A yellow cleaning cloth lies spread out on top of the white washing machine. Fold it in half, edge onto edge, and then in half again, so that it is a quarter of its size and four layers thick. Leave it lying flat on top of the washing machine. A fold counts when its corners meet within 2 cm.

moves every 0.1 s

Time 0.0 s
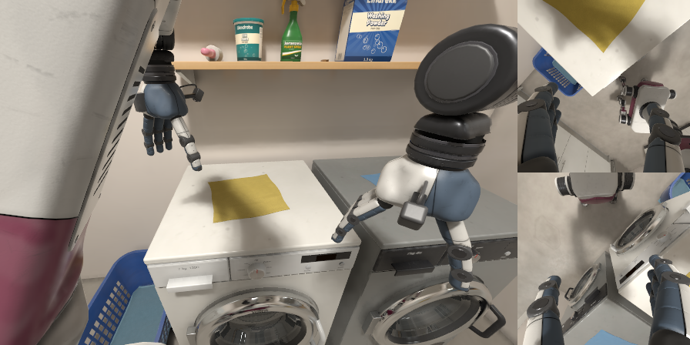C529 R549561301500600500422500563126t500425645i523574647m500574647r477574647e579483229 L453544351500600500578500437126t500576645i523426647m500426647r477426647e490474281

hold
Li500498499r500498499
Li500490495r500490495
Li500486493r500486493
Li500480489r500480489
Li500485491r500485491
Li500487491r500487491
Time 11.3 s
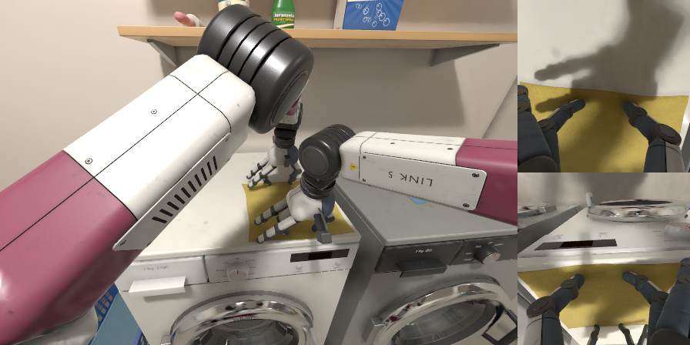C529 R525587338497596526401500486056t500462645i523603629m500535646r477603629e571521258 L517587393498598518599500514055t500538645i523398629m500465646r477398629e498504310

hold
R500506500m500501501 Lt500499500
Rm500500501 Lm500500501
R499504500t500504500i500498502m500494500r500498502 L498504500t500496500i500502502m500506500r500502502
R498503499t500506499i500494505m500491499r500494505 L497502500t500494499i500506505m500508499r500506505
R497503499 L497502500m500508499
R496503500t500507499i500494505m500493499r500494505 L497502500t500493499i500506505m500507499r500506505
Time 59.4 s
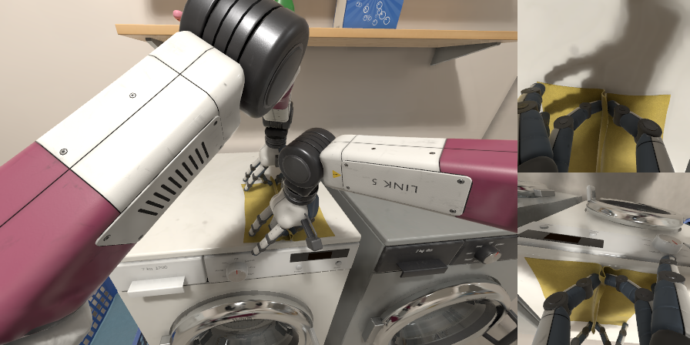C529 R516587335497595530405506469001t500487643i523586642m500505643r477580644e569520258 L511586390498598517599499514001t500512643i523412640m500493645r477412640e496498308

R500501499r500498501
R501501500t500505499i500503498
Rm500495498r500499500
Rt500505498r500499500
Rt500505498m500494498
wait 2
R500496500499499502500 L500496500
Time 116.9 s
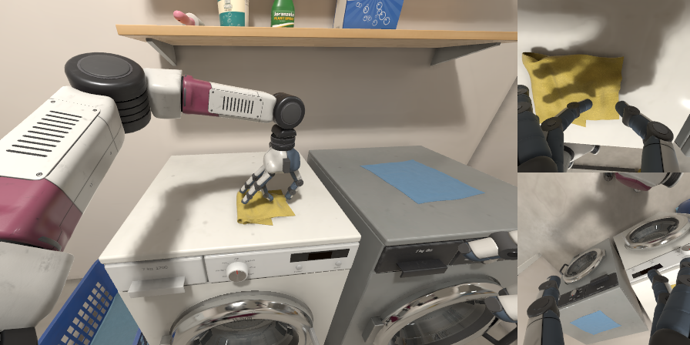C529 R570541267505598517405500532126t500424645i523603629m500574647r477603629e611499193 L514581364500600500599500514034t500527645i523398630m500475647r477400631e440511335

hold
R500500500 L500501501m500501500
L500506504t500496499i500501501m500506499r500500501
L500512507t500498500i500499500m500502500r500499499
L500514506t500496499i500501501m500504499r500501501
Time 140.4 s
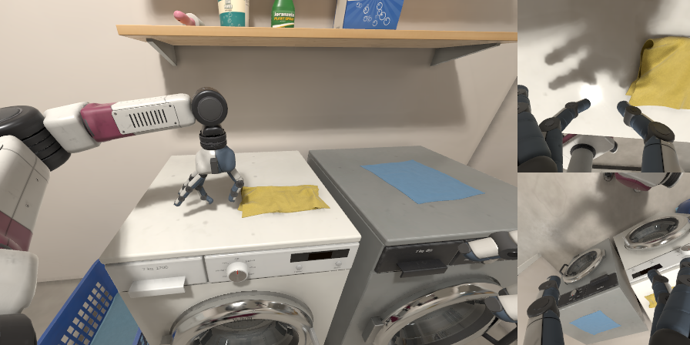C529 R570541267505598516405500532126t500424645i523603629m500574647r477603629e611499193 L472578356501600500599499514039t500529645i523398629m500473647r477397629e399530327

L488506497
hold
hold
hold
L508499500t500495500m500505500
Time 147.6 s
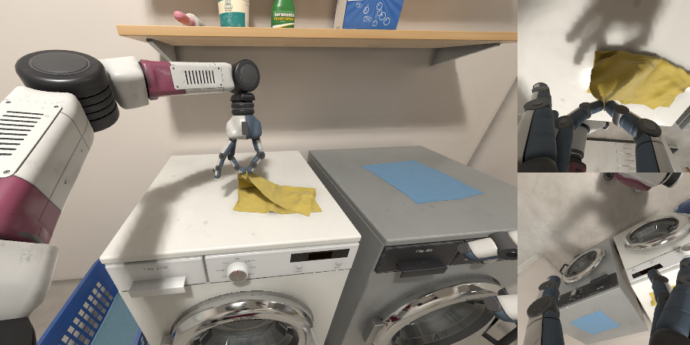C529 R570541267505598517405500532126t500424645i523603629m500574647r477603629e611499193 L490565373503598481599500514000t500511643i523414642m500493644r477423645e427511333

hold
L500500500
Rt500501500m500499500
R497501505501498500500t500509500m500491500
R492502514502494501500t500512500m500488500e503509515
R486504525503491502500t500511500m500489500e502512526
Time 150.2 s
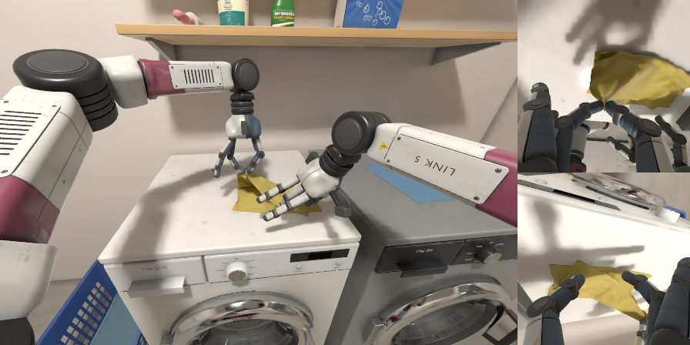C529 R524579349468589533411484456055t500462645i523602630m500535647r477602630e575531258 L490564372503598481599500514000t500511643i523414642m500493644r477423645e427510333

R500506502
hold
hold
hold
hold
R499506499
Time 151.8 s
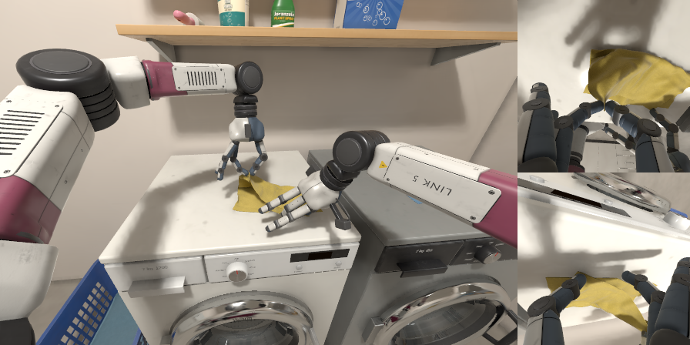C529 R525585349467588533412485455053t500465644i523602630m500535647r477602630e577536258 L492566371503598483599499514000t500511643i523414642m500493644r477423645e428510333

R512502500 L510506497502500500500
R514502500t500497501 L510505497502500500500
R515502501t500496501 L509504497502500500500
R514502502 L508504497503500500500
R513502502t500495501 L507504498
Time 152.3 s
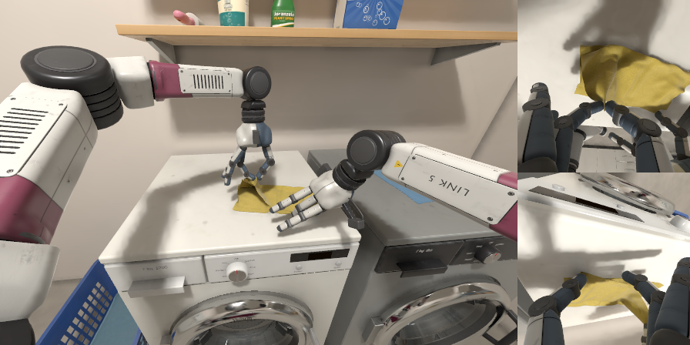C529 R532585350467588533412485455052t500465645i523602630m500535647r477602630e580536256 L497569370503599487599499514000t500511643i523414642m500493644r477423645e429509333

R510502502 L505502499501500501500
R507502501t500494501 L504502500
L502501500
hold
Rt500494500
R501503501t500493500
hold
R501502501
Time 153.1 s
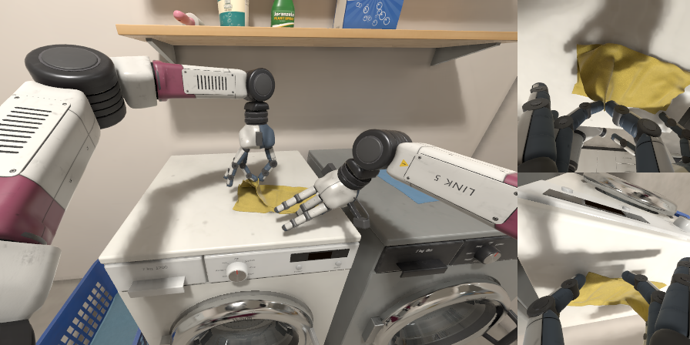C529 R534585350467589533412485455054t500463645i523602630m500535647r477602630e581537256 L498569370502599488599500514000t500511643i523413642m500493644r477423645e431509333

R500497500
R498493500
R491491500t500498501
R486493500t500503500
R484499500t500504500
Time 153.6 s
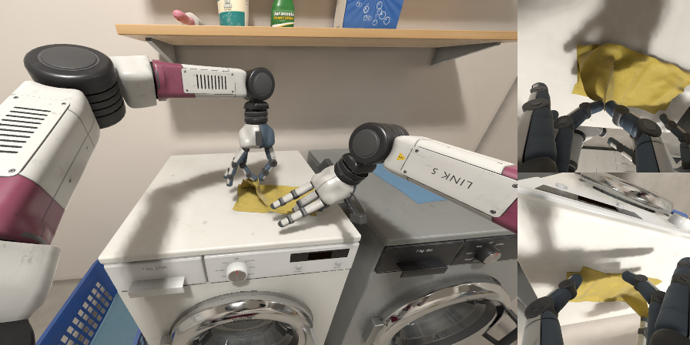C529 R531582350467589533412484455059t500459645i523602630m500535647r477602630e579535257 L498569369502599488599500514000t500511643i523413642m500493644r477423645e431509333

R487504501
R492507500
R496508500
R499506500t500501500
R500504500
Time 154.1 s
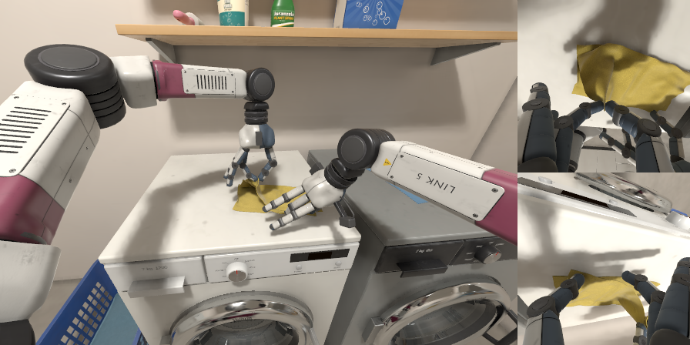C529 R527585350467589533412484455056t500462645i523602630m500535647r477602630e577536258 L498569369502599488599500514000t500511643i523413642m500493644r477423645e431509333

R502502500
R505502500t500501500
R508502500
R509502500
R509502501
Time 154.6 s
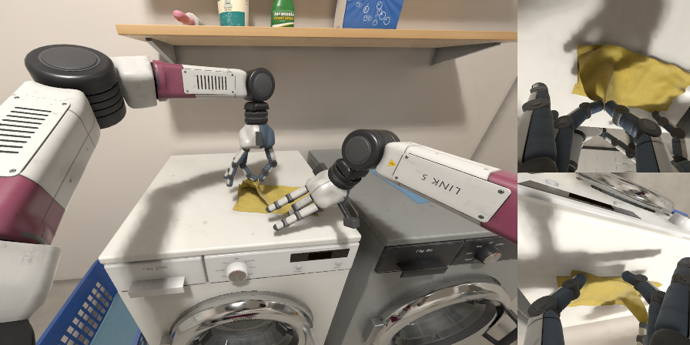C529 R530585350467588533412484455053t500465645i523602630m500535647r477602630e578536257 L498569369502599488599500514000t500511643i523413642m500493644r477423645e431509333

R509501501t500498500
R508501501t500497500
R507501501t500496500
hold
Rt500496501
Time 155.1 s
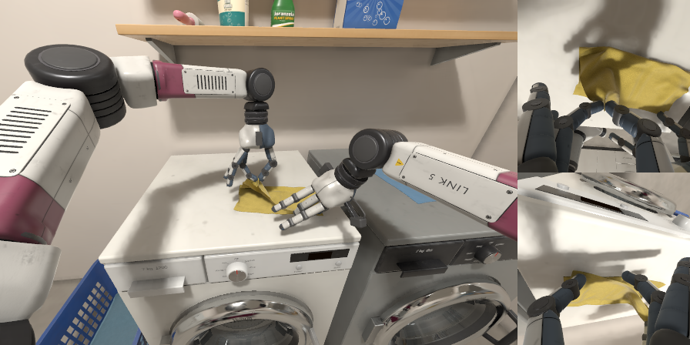C529 R533585351467589533412484455053t500464644i523602630m500535647r477602630e579536257 L498569369502599488599500514000t500511643i523413642m500493644r477423645e431509333

Rt500496501
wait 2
R502502501 L502501499501500500500
R504502501t500496501 L505502497
R506501501 L506503495501500500500
R507501501 L507504495501500500500
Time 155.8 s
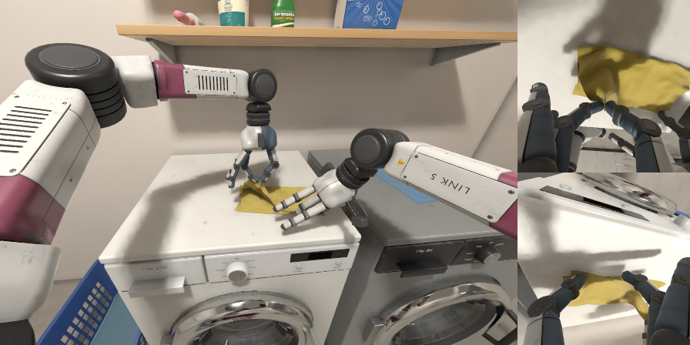C529 R534585351467589533412485455055t500463645i523602630m500535647r477602630e580537257 L500570368502599489599500514000t500511643i523413642m500493644r477423645e431509333

R508502501t500496500 L506503495e500502501
R509502501 L506502495501500500500
R508502501 L504502497
R506502501 L504502498501500500500
L502501499501500500500
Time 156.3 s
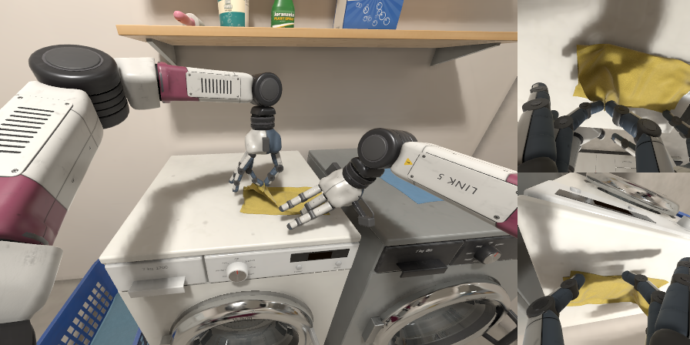C529 R537585351467588533412485455055t500462645i523602630m500535647r477602630e581537256 L503571366502600491599500514000t500511643i523413642m500493644r477423645e432509333

hold
hold
hold
L499503498501502500500
L497506496502504500500
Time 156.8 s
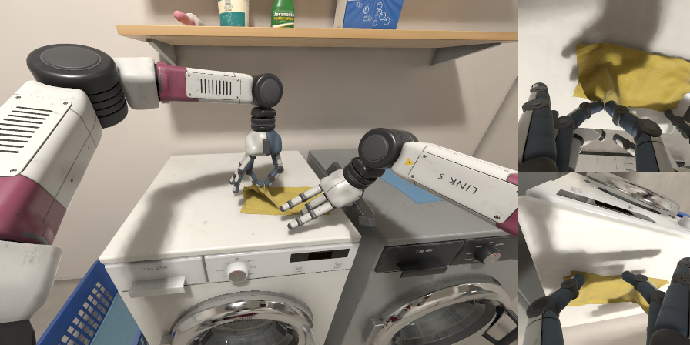C529 R538585351467588533412485455055t500462645i523602630m500535647r477602630e581537256 L502572366502600492599499512000t500511643i523413642m500493644r477423645e432509333

L494509493502505500500
L492512491502506500500
L490515489503507500500
L490517488503507500500
L491517489503507501500
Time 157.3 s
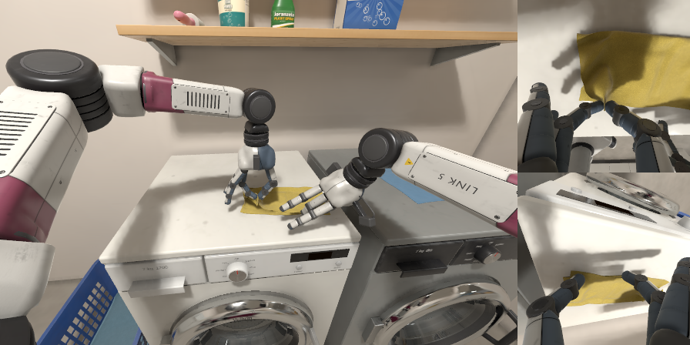C529 R538585351467588533412485455055t500462645i523602630m500535647r477602630e581537256 L498579360501600497600499500000t500511643i523413642m500493644r477423645e425510332

L493516491503507500500e489507500
L494513493502505500500e490509501
Rt500497501 L495510495501503500500e493505500
L498506498e499501500
L500502499500501500500e500500500
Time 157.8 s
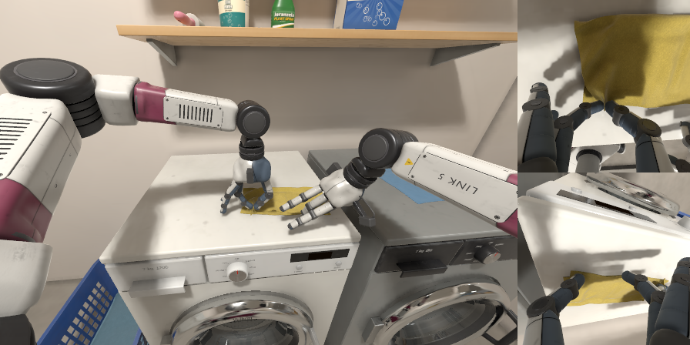C529 R538585351467588533412485455055t500462645i523602630m500535647r477602630e581537256 L495585358500600500600500493000t500511643i523413642m500493644r477423645e421513332

Le499503501
L500500501
Rt500498500
hold
hold
L497499500
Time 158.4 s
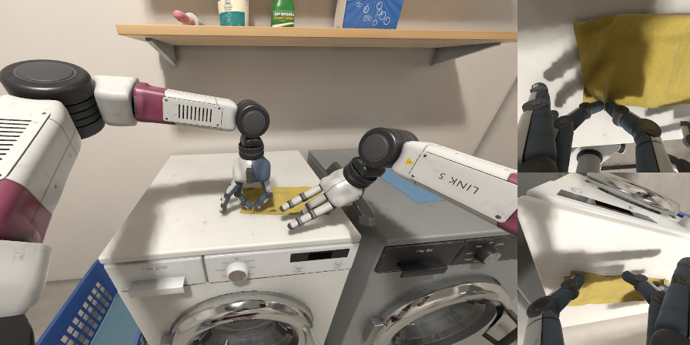C529 R538585351467589533412485455055t500462645i523602630m500535647r477602630e581537256 L495584357501600500600499493000t500511643i523413642m500493644r477423645e420514332

L495498501i500497498
L496498501t500497499i500496497m500504498r500493497e496503500
Lt500502501i500493495m500498501r500486493e498504501
Lt500505502i500488491m500493502r500482489
Lt500506502i500488491m500492502
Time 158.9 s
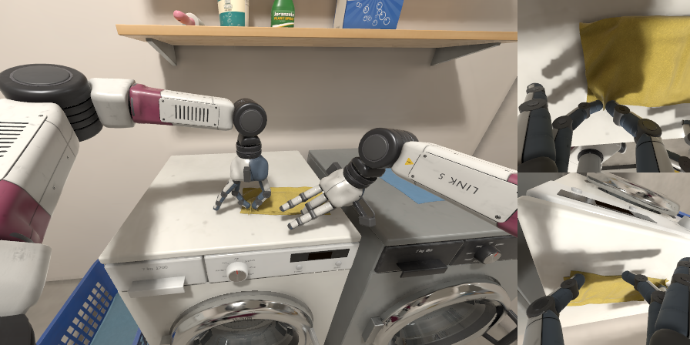C529 R538585351467589533412485455055t500462645i523602630m500535647r477602630e581537256 L494584358501600500600499493005t500513644i523408638m500490646r477408637e419515332

Lt500505501r500488491
Lt500505501m500495501r500491493
L498500500t500511500i500496497m500489500r500495496
L496498500t500504500i500496496m500496500r500497498e495506501
Rt500498501 L496491501t500510500m500490500e493508501
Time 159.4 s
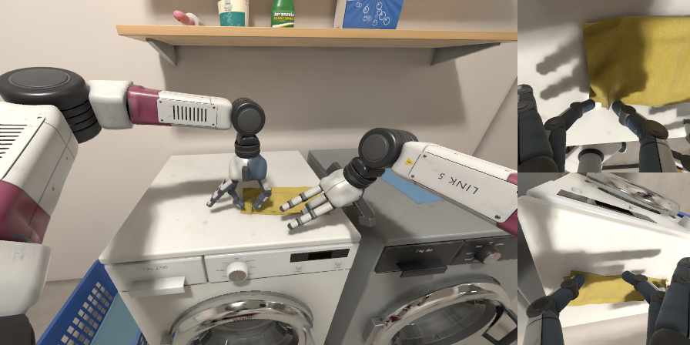C529 R538585351467589533412485455055t500462645i523602630m500535647r477602630e581537256 L493583358501600500600499493024t500522645i523400632m500480647r477398629e418516332

L497485501t500508500i500497497m500493500e495506501
L498488501m500493500e497503500
R501502500t500499500
Li500499499
hold
L501501500t500495500m500504500
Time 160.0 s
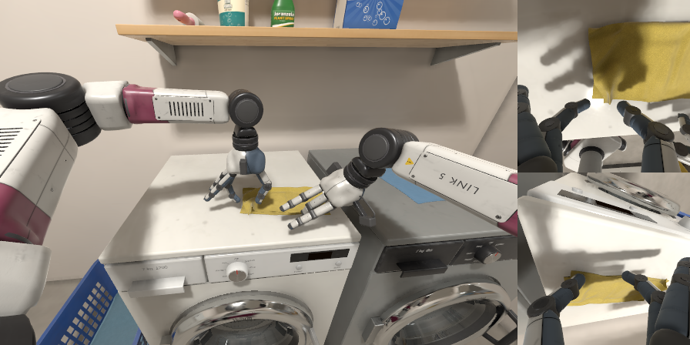C529 R538585351467588533412485455055t500463645i523602630m500535647r477602630e581537256 L492579358501600500600499493039t500529645i523398629m500472647r477397629e416517332

L506504501500497500500t500494500m500505500
L511508503500494501500m500505500
L509509502t500494500m500505500
L504509501m500505500
Rt500498500 L500510500t500497499i500501501m500504499
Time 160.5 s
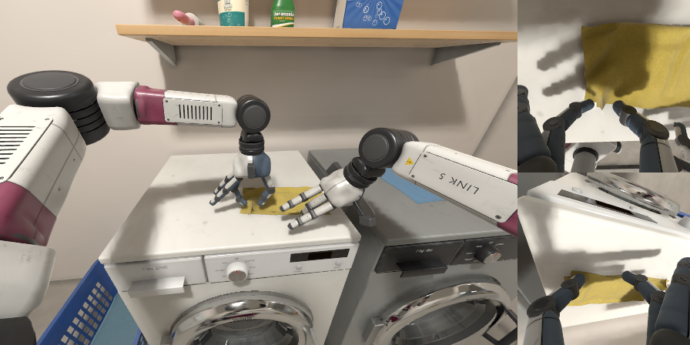C529 R538585351467588533412485455055t500463645i523602630m500535647r477602630e581537256 L495582358500600500600500498025t500522645i523398629m500479647r477397629e420517334

L500510500t500493498i500503503m500509497r500503502
L500509500t500498499i500500501m500502499r500500499
L500507500t500496499i500502502m500505499r500501500
L500505500t500502501i500499499m500497502r500498498
L500503500t500504501i500499499m500495502
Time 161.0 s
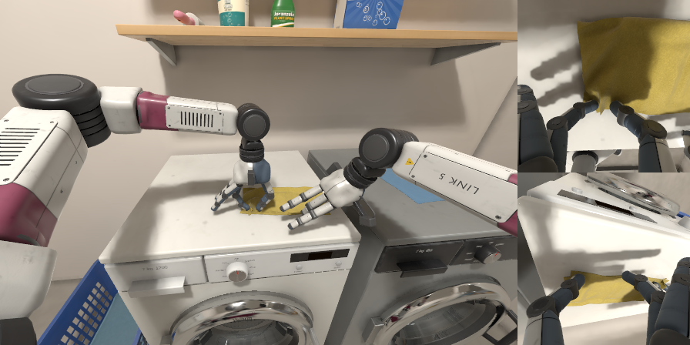C529 R538585351467588533412485455055t500463645i523602630m500535647r477602630e581537256 L495586358500600500600500498016t500518644i523400632m500485645r477399630e420518334

L499502500t500505501i500496496r500499500
L498502501t500507501m500493501r500499500
L498502501t500508501m500493501
L498502501t500508501i500498498m500492501
L498502500t500509501m500491501
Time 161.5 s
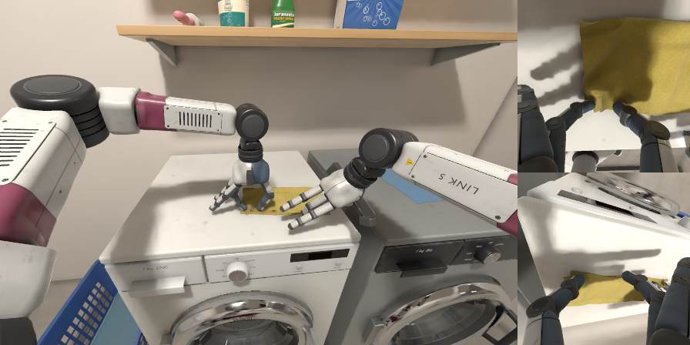C529 R538585351467588533412485455055t500462645i523602630m500535647r477602630e581537256 L494586359500600500600500498026t500523645i523400631m500479646r477397629e419518334

L497502500t500509501m500490501
Lt500509501m500490501
Rt500499501 L498502501t500510501m500489501
L498502501t500508500
L498502500t500507500
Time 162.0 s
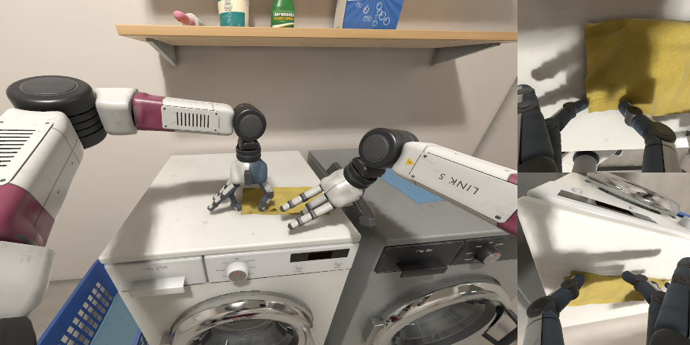C529 R538585351467588533412485455055t500463645i523602630m500535647r477602630e581537256 L493586359500600500600500498047t500532645i523401632m500468647r477397629e418519334

L499502500t500504500m500502500
Lm500505499
Lt500500501m500506499
Lt500499501m500504500
Lt500498500
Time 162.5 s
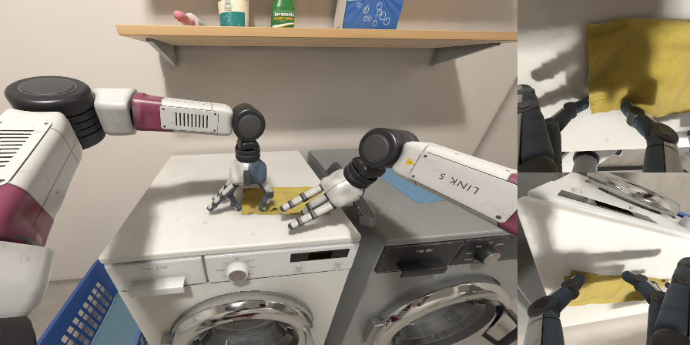C529 R538585351468589533412485455055t500463645i523602630m500535647r477602630e581537256 L493586358500600500600500498045t500534645i523401632m500471646r477397629e418519334

Lt500498500
R501502501t500499500 Lt500497500
R503502501 Lt500498500m500503499
R504501501t500498500 Lt500495499i500498498m500508498r500502501
R505501501 Lt500491498i500502501m500513496r500505504
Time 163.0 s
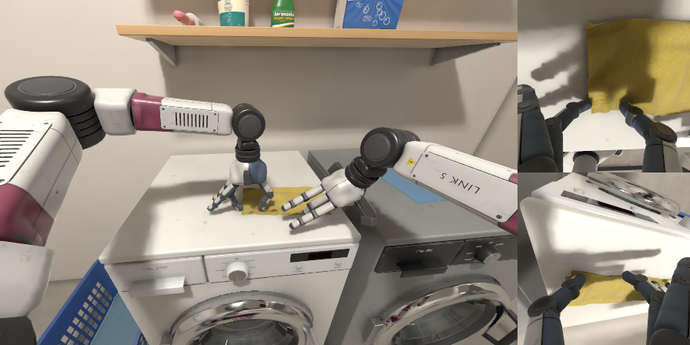C529 R539585351467589533412485455054t500463645i523602630m500535647r477602630e581537256 L493586358500600500600500498037t500531645i523401632m500477646r477399631e418519334

R505501501t500497500 Lt500491498i500505504m500512497r500508507
R506501502 Lt500494499i500506505m500506499r500507505
R506501502 Lt500497500m500501501r500504503
R504501502 Lm500498502r500501501
R502502501 Li500498498r500501501
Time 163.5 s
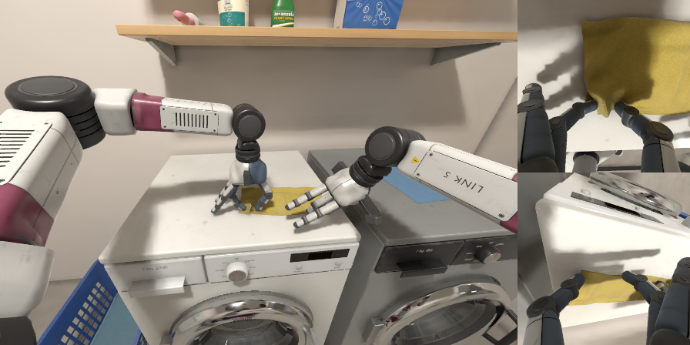C529 R541585352467589533412484455055t500462645i523602630m500535647r477602630e581537256 L493586358500600500600500498024t500525644i523408638m500483645r477407637e418519334

Lt500500501i500496497m500498501r500498498
Li500495496r500496497
Li500498498r500494495
Li500497498
R500498500 L501498501t500497500i500500499m500504499
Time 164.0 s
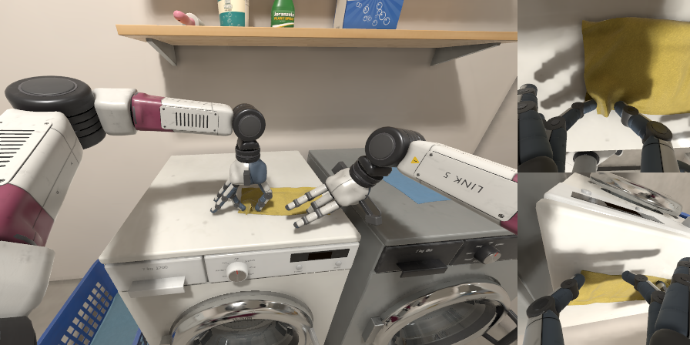C529 R541585352467589533412485455055t500462645i523602630m500535647r477602630e581537256 L493586358500600500600500498025t500525644i523404634m500482645r477405636e418519334

R500494500 L503495501t500493498i500504503m500509497r500499499
R499489498t500499500 L504492500t500492498i500507505m500511497r500502501
R497487494t500501500 L503492500t500493498i500507504r500503502
R495490491 L502495500t500495499i500507504m500506499r500502501
R495495490 L502499500t500502502i500488491m500490504r500492494
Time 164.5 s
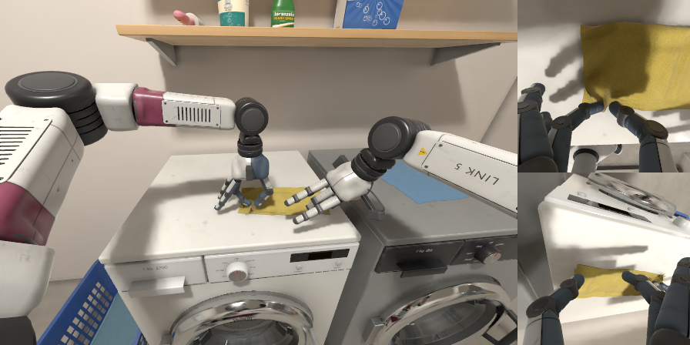C529 R540580349467589533412484455056t500462645i523602630m500535647r477602630e582534255 L494583359500600500600500498005t500516642i523412640m500493643r477413641e419517333

R496498492 L501503500
L500506500
L500507500e499507502
L500508500r500496497e500506502
L500506500i500499499r500496497
